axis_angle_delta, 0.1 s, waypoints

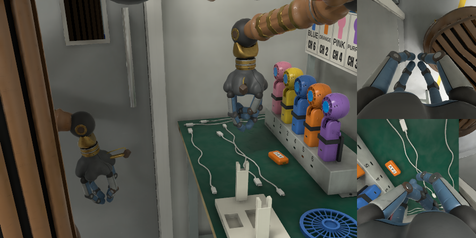R 582 4 921, -2 -6 -100, 5 100 -6, 0, tips 0 35 116, 12 0 179, 0 -6 140, -12 0 179. L 205 280 671, 16 0 -99, 34 -94 6, 16, tips 0 18 179, 18 0 178, 0 -18 179, -17 0 178. Base. Camera -193 -755 1386, 52 76 -38, 81 -58 -4

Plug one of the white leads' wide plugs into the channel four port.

right position: -0.3 -0.7 -0.5; rotation: -0.79 0.15 -0.59 4.3; gripper: 0.1; thumb: 0.0 -0.1 0.4; index: 0.0 0.0 0.0; middle: 0.0 -0.6 -0.9; ring: 0.0 0.0 0.1
left position: 0.0 0.0 0.0; gripper: 1.6; thumb: 0.0 0.0 0.0; index: 0.0 0.0 0.0; middle: 0.0 0.0 0.0; ring: 0.0 0.0 0.0
base: 0.0 0.0 0.0
